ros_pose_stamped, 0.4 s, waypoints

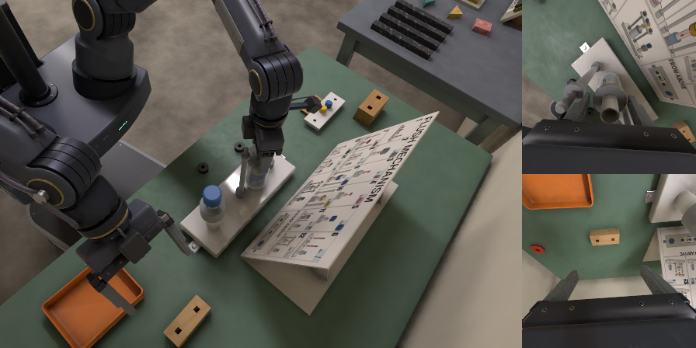R 553 -228 184, 56 -8 -83, 15 99 0, 110. L 564 98 141, 0 0 -100, 63 -78 0, 66. Base. Camera 714 -297 758, -17 49 -86, 86 50 11
right_pose: {position: {x: 0.5535, y: -0.2275, z: 0.1835}, orientation: {x: 0.072, y: 0.953, z: -0.022, w: 0.295}}
right_gripper: {position: 0.1100}
left_pose: {position: {x: 0.5638, y: 0.0980, z: 0.1414}, orientation: {x: -0.942, y: -0.335, z: 0.002, w: 0.001}}
left_gripper: {position: 0.0662}
base: {forward: 0.0000, left: 0.0000, turn_left: 0.000}

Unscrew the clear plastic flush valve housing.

right_pose: {position: {x: 0.5534, y: -0.2278, z: 0.1835}, orientation: {x: 0.072, y: 0.953, z: -0.022, w: 0.295}}
left_pose: {position: {x: 0.5634, y: 0.0975, z: 0.1415}, orientation: {x: -0.966, y: -0.258, z: -0.002, w: 0.000}}
left_gripper: {position: 0.0486}
